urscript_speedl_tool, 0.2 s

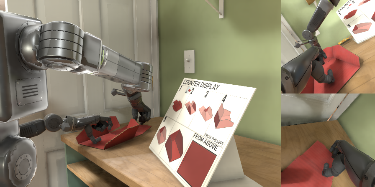R -20 327 1301, -4 100 -7, 46 8 88, 28, tips 16 18 106, 16 78 108, 6 44 74, -10 40 66, -22 39 59. L -152 311 1109, 62 75 23, -66 66 -36, 28, tips 16 -17 106, 16 -77 108, 6 -44 74, -10 -40 66, -21 -40 59. Base. Camera 1202, 0 13 99, 100 3 0

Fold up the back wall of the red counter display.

speedl(in_tool([0.000, -0.005, -0.006, 0.00, 0.00, 0.00]), a=5) # right
rq_move(188) # right
set_thumb([0.000, 0.000, 0.000]) # right
set_index([0.000, 0.000, 0.000]) # right
set_middle([0.000, 0.000, 0.000]) # right
set_ring([0.000, 0.000, 0.000]) # right
set_little([0.000, 0.000, 0.000]) # right
speedl(in_tool([0.000, 0.000, 0.000, 0.00, 0.00, 0.00]), a=5) # left
rq_move(180) # left
set_thumb([0.000, 0.000, 0.000]) # left
set_index([0.000, 0.000, 0.000]) # left
set_middle([0.000, 0.000, 0.000]) # left
set_ring([0.000, 0.000, 0.000]) # left
set_little([0.000, 0.000, 0.000]) # left
set_base([0.000, 0.000, 0.00])
